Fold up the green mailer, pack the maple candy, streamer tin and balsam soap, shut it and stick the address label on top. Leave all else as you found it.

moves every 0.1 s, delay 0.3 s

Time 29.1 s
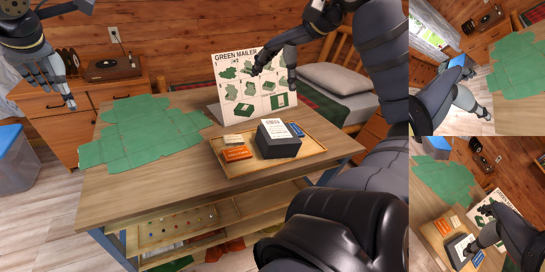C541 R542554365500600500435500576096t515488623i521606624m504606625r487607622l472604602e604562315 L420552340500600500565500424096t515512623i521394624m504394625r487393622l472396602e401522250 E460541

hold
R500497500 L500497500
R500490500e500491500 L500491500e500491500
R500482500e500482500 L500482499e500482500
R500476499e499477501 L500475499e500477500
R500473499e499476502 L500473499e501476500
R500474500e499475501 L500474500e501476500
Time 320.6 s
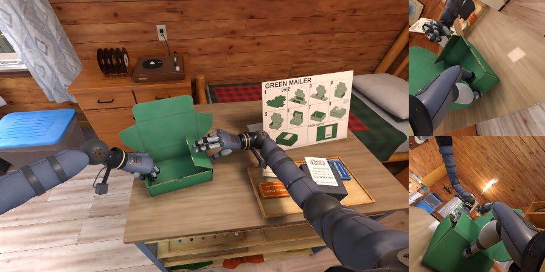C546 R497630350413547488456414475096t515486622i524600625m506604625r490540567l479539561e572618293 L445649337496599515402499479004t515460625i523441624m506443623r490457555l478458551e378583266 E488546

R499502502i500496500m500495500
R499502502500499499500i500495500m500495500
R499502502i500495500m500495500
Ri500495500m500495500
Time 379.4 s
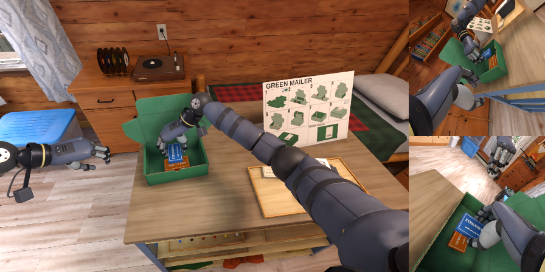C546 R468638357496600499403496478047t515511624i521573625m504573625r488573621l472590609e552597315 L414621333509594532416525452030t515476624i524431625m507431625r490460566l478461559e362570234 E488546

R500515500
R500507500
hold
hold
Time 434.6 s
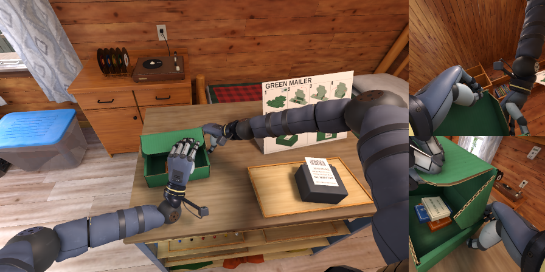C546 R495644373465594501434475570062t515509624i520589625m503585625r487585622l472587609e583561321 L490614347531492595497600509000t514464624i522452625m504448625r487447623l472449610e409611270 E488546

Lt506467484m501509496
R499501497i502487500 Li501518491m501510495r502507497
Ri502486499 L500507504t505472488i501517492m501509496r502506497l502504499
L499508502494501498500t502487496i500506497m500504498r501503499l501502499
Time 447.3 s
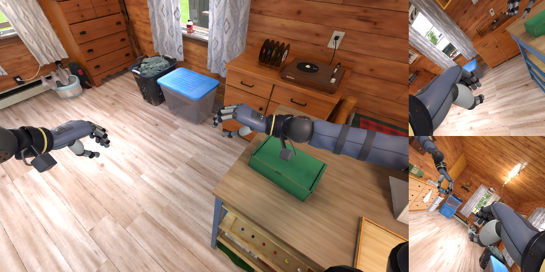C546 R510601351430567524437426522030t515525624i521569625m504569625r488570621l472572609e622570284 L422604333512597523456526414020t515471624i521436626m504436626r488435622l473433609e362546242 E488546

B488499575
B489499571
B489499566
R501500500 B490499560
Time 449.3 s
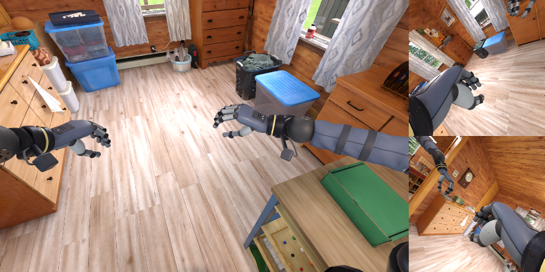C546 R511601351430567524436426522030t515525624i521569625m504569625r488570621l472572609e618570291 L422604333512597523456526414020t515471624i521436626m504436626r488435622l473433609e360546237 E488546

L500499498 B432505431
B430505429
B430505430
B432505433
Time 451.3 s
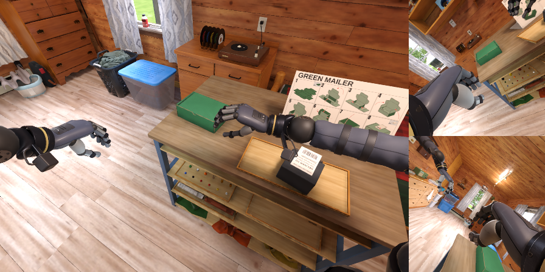C546 R511601351430567525436426522030t515525624i521569625m504569625r488570621l472572609e619570288 L422603334512597523456526414020t515471624i521436626m504436626r488435622l473433609e362546232 E488546

B562495422
B558496428
B552496436
B544497445
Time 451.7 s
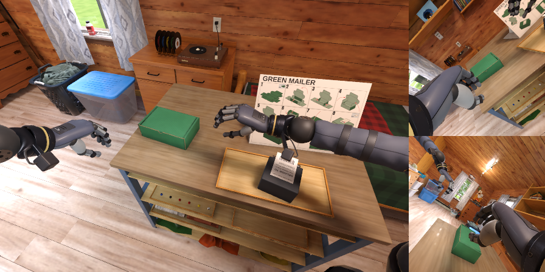C546 R511601351430567525436426522030t515525624i521569625m504569625r488570621l472572609e619570287 L423604334512597523456526414020t515471624i521436626m504436626r488435622l473433609e362546231 E488546

B533498459
L499499497 B521498475
R499498496 L499498496
R498498496 L498498495
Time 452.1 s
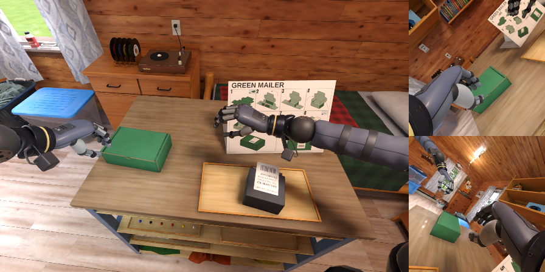C546 R511601351430567524437426522030t515525624i521569625m504569625r488570621l472572609e620570286 L423604333512597522456525414020t515471624i521436626m504436626r488435622l473433609e361546237 E488546

hold
hold
hold
hold
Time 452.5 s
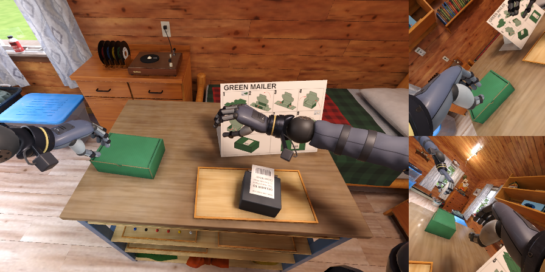C546 R511601351430567524437426522030t515525624i521569625m504569625r488570621l472572609e620570287 L422604334512597523456526414020t515471624i521436626m504436626r488435622l473433609e361546238 E487546

hold
hold
hold
L500500500
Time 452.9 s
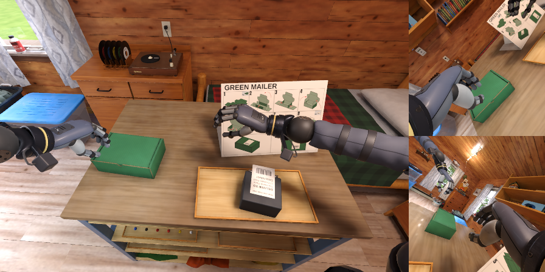C546 R511601351430567524437426522030t515525624i521569625m504569625r488570621l472572609e620570287 L422604333512597523456526414020t515471624i521436626m504436626r488435622l473433609e361546237 E488546

hold
R510504498500499501500 B500500500
R528511492501496503500
R542516488501494505500
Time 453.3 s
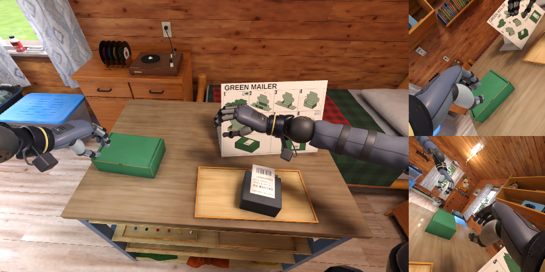C546 R511601351430567525437426522030t515525624i521569625m504569625r488570621l472572609e620570287 L422604334512597523456526414020t515471624i521436626m504436626r488435622l473433609e361546237 E488546

R547517487501493506500
R547518488501493506500
R545518489501493505500
R544518488501493505500
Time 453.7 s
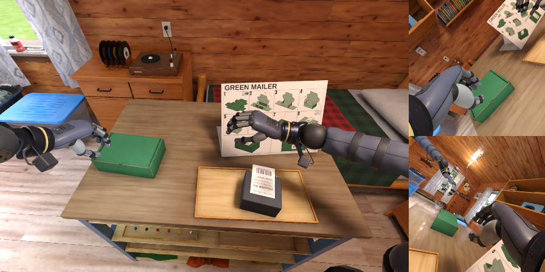C546 R523606347426563521439423518030t515525624i521569625m504569625r488570621l472572609e623570282 L422604334512597523456526414020t515471624i521436626m504436626r488435622l473433609e361546238 E488546

R545518488501493505500
R545519488501493505500
R545521488501493505500
R541526489500494505500
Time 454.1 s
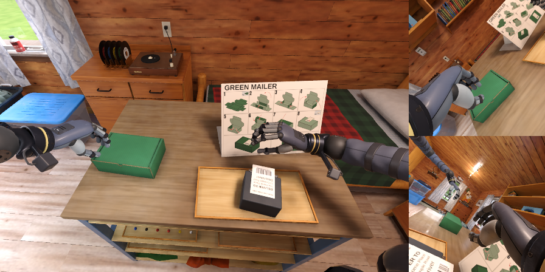C546 R542613342419557515444418511030t515525624i521569625m504569625r488570621l472572609e627568275 L422604333512597523456526414020t515471624i521436626m504436626r488435622l473433609e361546237 E488546

R535533490500495503500
R527539492
R521544494500498501500
R514536495
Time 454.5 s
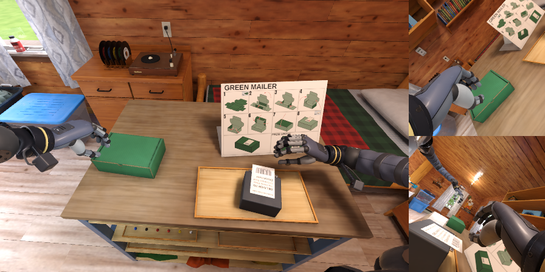C546 R560622337414551509450414505030t515525624i521569625m504569625r488570621l472572609e626571275 L422604334512597523456526414020t515471624i521436626m504436626r488435622l473433609e361546237 E488546

R506519497
hold
hold
hold
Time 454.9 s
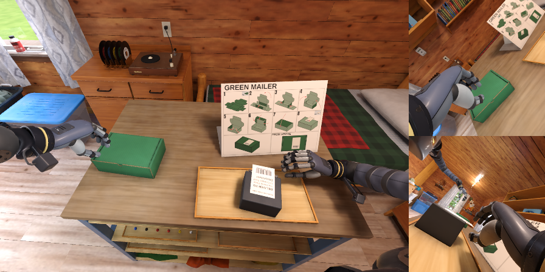C546 R568636335413549507451413504030t515525624i521569625m504569625r488570621l472572609e621581278 L422604333512597523456526414020t515471624i521436626m504436626r488435622l473433609e361546237 E488546

R484500502t500505500i500496500m500495500r500495500l500495500
R471501503e498498505
R471500502t500505500i500496500m500495500r500495500l500495500
R481499502t500504500i500496500m500495500r500495500l500495500
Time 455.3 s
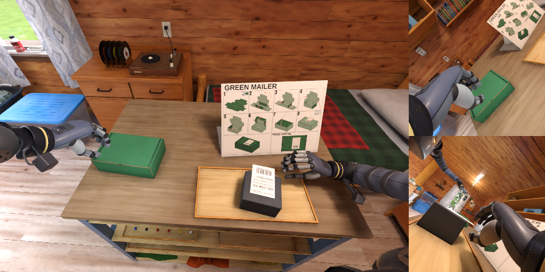C546 R568638335414550507450413504029t515525624i521569625m504569625r488569621l472572609e621582279 L422604334512597523456526414020t515471624i521436626m504436626r488435622l473433609e361546237 E488546

R486500501t500504500i500496500m500495500r500495500l500495500
R489500500t500504500i500495500m500495500r500495500l500495500
R493500500t500505500i500495500m500495500r500495500l500494500
Rt500505500i500495500m500495500r500495500l500494500
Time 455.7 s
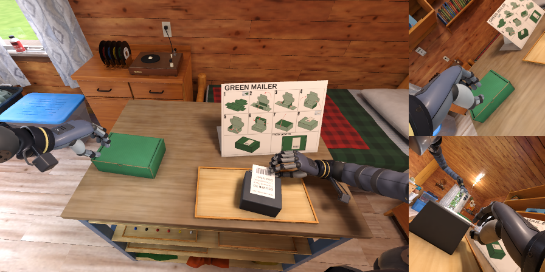C546 R558638336414550506450413504017t515531625i521564625m504562625r488562622l472565609e621582280 L422604334512597523456526414020t515471624i521436626m504436626r488435622l473433609e361546237 E488546

Rt499505500i500495500m500495500r500495500l500494500
Rt499505500i500495500m500497500r500495500l500494500
Rt500505500i500495500m500501500r500496500
Rt500502499i500498499m500498499r500496500l501497500
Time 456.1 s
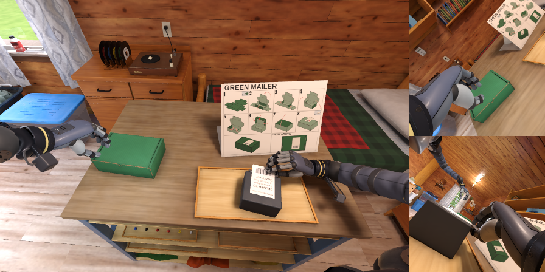C546 R555638336413550507450413504005t516537625i521558625m504556625r488556622l472557609e620582280 L422604334512597523456526414020t515471624i521436626m504436626r488435622l473433609e361546237 E488546

Rt501508497i499495498m500496499
R500501500500500501500t502513494i499492496m500494498
Rt502514494i499491496
Ri500490496m501495497
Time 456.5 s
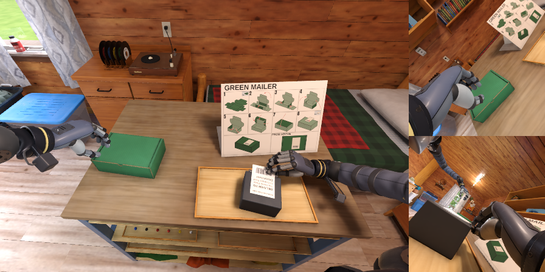C546 R555638336413550507451413504001t515540625i521556626m504556626r488551622l472552610e620582281 L422604334512597523456526414020t515471624i521436626m504436626r488435622l473433609e361547237 E488546

hold
Rt502511496
hold
R501500499
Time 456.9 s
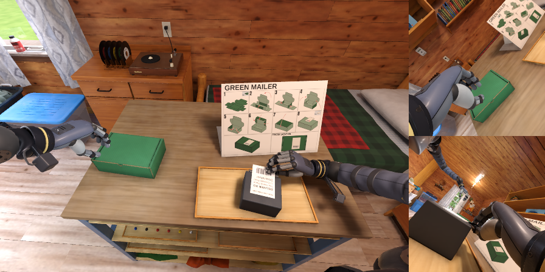C546 R555638336413549507452413504000t515544623i521555625m504554625r488550622l473552610e620583281 L422604334512597523456526414020t515471624i521436626m504436626r488435622l473433609e361546237 E488546

R501494499
R500488500500500499500
R501483500
R501480499500500499500
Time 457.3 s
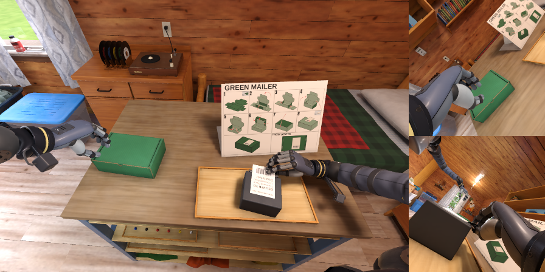C546 R555637336413549507451413504000t515543623i522555625m504554625r488550622l473552610e620583281 L422604334512597523456526414020t515471624i521436626m504436626r488435622l473433609e361546237 E488546

R501475500
R500469501
R498466501500501500500
R493466501500503500500
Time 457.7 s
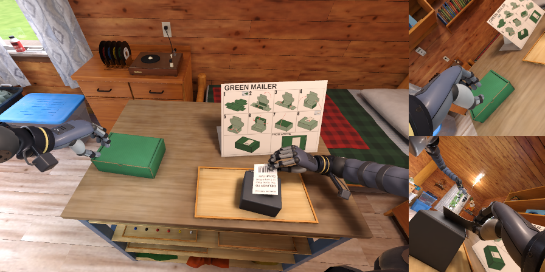C546 R555630336414550507450413504000t515543623i522554625m504554625r488550622l473552610e622578279 L422604334512597523456526414020t515471624i521436626m504436626r488435622l473433609e361547237 E488546

R481470504500508500500
R468475507500513500500
R458483509500516500500
R453489510500518500500m500494498
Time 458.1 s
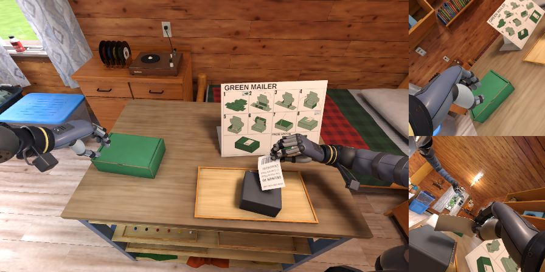C546 R553616337414550510450414506000t515543623i522554625m504554625r488550622l473552610e626570275 L422604334512597523456526414020t515471624i521436626m504436626r488435622l473433609e361546237 E488546

R452492511500520500500
R453493511500520499500
R457494509499518499500
R461495508499516499500
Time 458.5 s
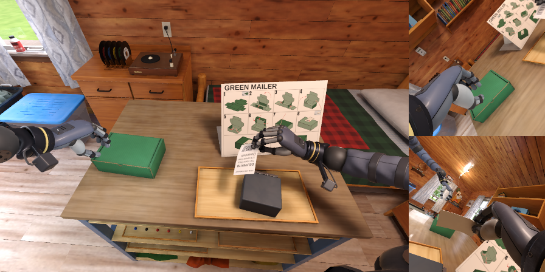C546 R535609342419551529453414517000t515543623i522554625m504554625r488550622l473552610e628567273 L422604334512597523456526414020t515471624i521436626m504436626r488435622l473433609e361546237 E488546

R464496507500514499500
R469497506500512500500
R473497506500511500500e483535505
R473496506500511500500e482524514
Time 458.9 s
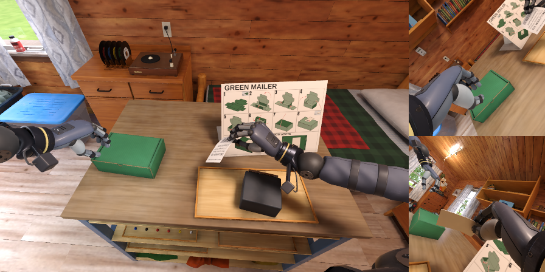C546 R520607346428552546457415529000t515543623i522554625m504554626r488550622l473552610e625575275 L422604334512597523456526414020t515471624i521436626m504436626r488435622l473433609e361546237 E488546

R467494508501513500500e476517528
R459494510500517499500e464522537
R465497508499514498500t502511496m500494496
R482500503
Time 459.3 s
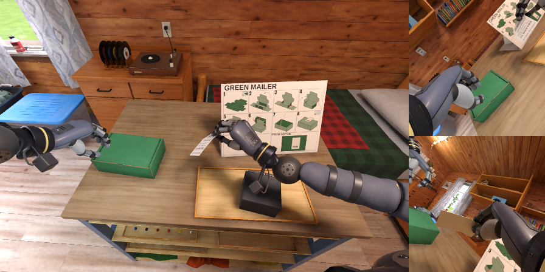C546 R507605349436552557462415536000t515543623i522554625m504554626r488550622l473552610e618589278 L422604334512597523456526414020t515471624i521436626m504436626r488435622l473433609e361547237 E488546

R497500500500502499500
hold
hold
hold
